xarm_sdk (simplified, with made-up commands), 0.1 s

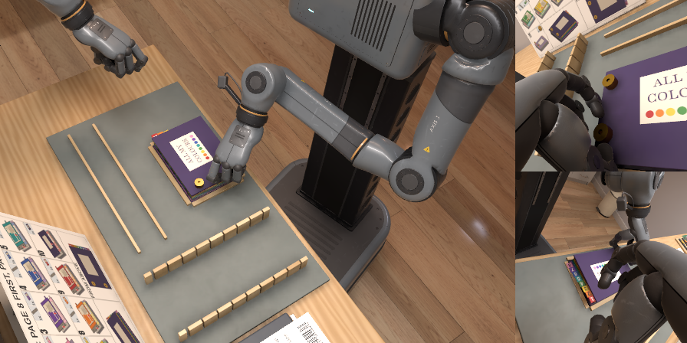R 379 -366 174, 0 0 -100, -31 95 0, 18, tips 17 22 108, 26 70 109, 6 44 75, -13 40 66. L 358 -80 44, 2 1 -100, -97 -22 -2, 19, tips 17 -22 107, 26 -70 109, 6 -44 74, -13 -40 67. Camera 903 357 1091, -47 -31 -83, -63 77 6
right.set_servo_cartesian([378.7, -366.2, 174.5, 179.8, 0.0, -161.9])
right.set_gripper_position(160)
right.move_thumb(17.1, 22.3, 107.8)
right.move_index(26.1, 70.2, 108.8)
right.move_middle(5.6, 43.6, 74.7)
right.move_ring(-13.1, 39.8, 66.2)
left.set_servo_cartesian([358.5, -80.2, 44.5, -178.8, 0.2, -77.1])
left.set_gripper_position(164)
left.move_thumb(17.4, -21.9, 107.4)
left.move_index(26.1, -70.2, 108.7)
left.move_middle(5.6, -43.6, 74.4)
left.move_ring(-13.1, -40.3, 66.6)

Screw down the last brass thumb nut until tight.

right.set_servo_cartesian([378.7, -366.1, 174.5, 179.8, 0.0, -161.9])
right.set_gripper_position(159)
right.move_thumb(17.1, 22.0, 107.7)
right.move_index(26.2, 70.1, 108.8)
right.move_middle(5.6, 43.7, 74.6)
right.move_ring(-13.2, 39.9, 66.1)
left.set_servo_cartesian([358.4, -80.3, 44.5, -178.8, 0.2, -77.2])
left.set_gripper_position(99)
left.move_thumb(17.4, -26.9, 107.4)
left.move_index(26.1, -65.2, 108.7)
left.move_middle(5.6, -43.6, 74.5)
left.move_ring(-13.2, -40.6, 66.3)
